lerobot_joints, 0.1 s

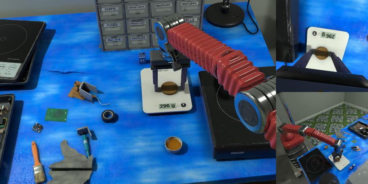R joints -27 73 30 -2 75 28, 743 361 31, 6 0 -100, 0 100 0, 82. Camera -200 457 1036, 68 1 -73, -4 -100 -5
{"j1.pos": -27.0, "j2.pos": 72.7, "j3.pos": 29.5, "j4.pos": -1.5, "j5.pos": 74.8, "j6.pos": 27.6, "grip.pos": 64}

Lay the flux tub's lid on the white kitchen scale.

{"j1.pos": -27.0, "j2.pos": 71.9, "j3.pos": 29.8, "j4.pos": -1.4, "j5.pos": 75.2, "j6.pos": 27.6, "grip.pos": 64}
